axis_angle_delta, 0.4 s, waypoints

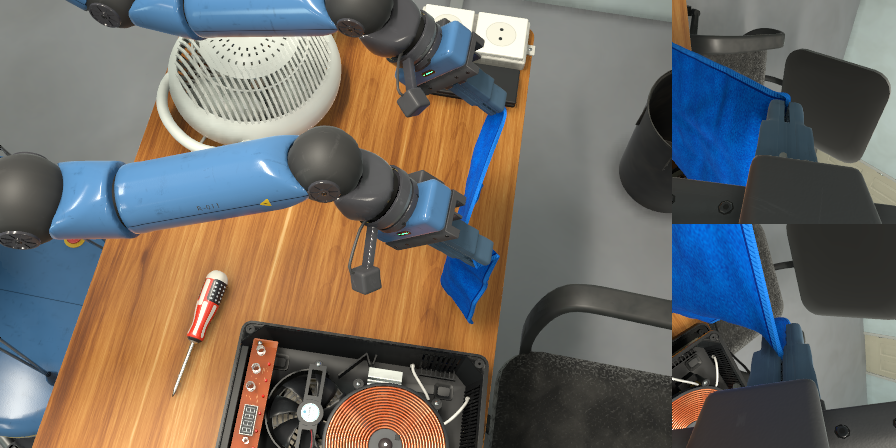R 881 -57 271, 77 1 -64, 64 -6 77, 6. L 874 150 270, 77 0 -64, 64 -5 76, 2. Camera 809 -438 1108, -10 41 -90, 98 20 -1

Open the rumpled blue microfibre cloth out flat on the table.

right position: 0.0 0.0 0.0; gripper: 0.0
left position: 0.0 0.0 0.0; rotation: 0.46 -0.72 0.52 0.1; gripper: 0.0
